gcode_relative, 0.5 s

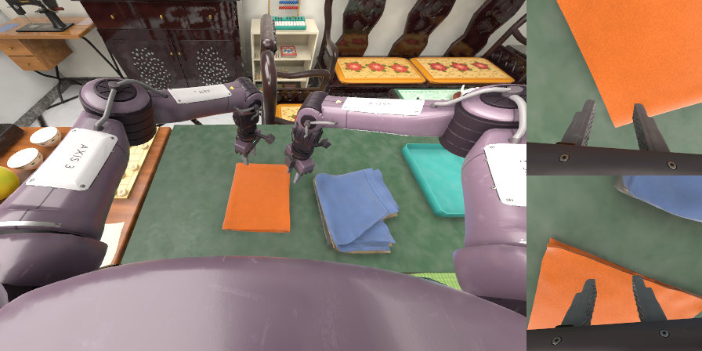R 489 -99 846, -6 6 -100, -89 -45 2, 41. L 572 75 839, -1 1 -100, -89 45 2, 43. Base. Head 2 58. Camera 126 2 1411, 53 2 -85, 4 -100 0

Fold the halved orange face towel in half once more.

T1 G91 G1 X62.4 Y14.8 Z-27.3 A-4.3 B3.2 C-18.8 S41.1
T2 G91 G1 X7.4 Y27.5 Z-22.5 A1.5 B4.8 C17.4 S44.5
